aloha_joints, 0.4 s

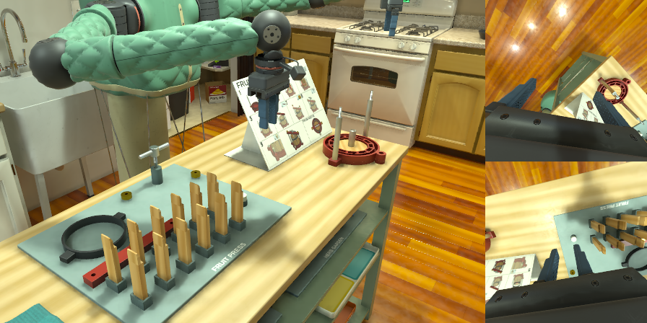R joints 86 50 -78 90 -93 99 35, 860 -345 259, 0 0 -100, 8 -100 0, 29. L joints 98 61 -82 91 93 -104 60, 810 492 363, 0 0 -100, 51 -86 0, 110. Torso joints 699. Base. Camera 1396 -1097 615, -57 69 -45, 77 63 0
[1.702, 1.070, -1.432, 1.580, 1.630, -1.816, 1.052, 1.00, 1.507, 0.873, -1.353, 1.578, -1.618, 1.728, 0.614, 0.27, 0.699, 0.000, 0.000, 0.000]

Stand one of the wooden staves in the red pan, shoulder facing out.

[1.701, 1.070, -1.433, 1.579, 1.629, -1.815, 1.051, 1.00, 1.465, 0.978, -1.367, 1.528, -1.640, 1.673, 0.478, 0.27, 0.700, 0.000, 0.000, 0.000]
